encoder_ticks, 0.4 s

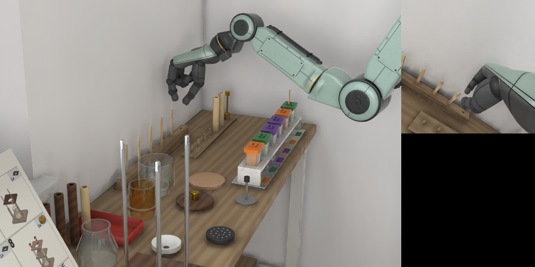R joints -38 22 96 10 -69 -12, 571 455 142, 14 17 -98, 61 76 22, 2, tips 20 41 148, 21 71 150, 8 52 89, -14 48 80. Torso joints 653. Base. Camera -1054 955 681, 88 -30 -35, -32 -95 1
1615,2294,3141,2164,1263,1907,2,20,41,148,21,71,150,8,52,89,-14,48,80,653,0,0,2048

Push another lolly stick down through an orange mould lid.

1597,2310,3086,2153,1307,1917,2,20,41,148,21,71,150,8,52,89,-14,48,80,653,0,0,2048
